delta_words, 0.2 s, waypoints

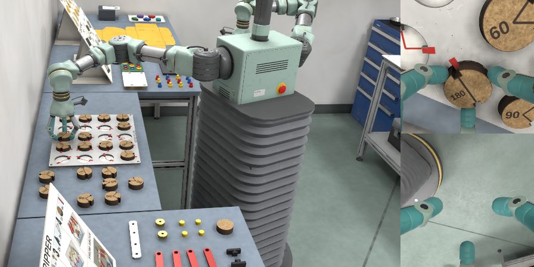R 244 754 2195, 0 100 0, 67 0 74, 59, tips 0 -38 147, 33 19 147, -33 19 146. L -445 904 1603, 0 100 0, 94 0 -33, 48, tips 0 32 146, 28 -15 146, -28 -15 146. Base. Camera 932, 4 47 88, 100 -8 0

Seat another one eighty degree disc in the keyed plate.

R right 0 open 1t500500500i499499500m501500500 L right 3 up 23 near 4 open 5t500503500i503498500m497498500 B500500500
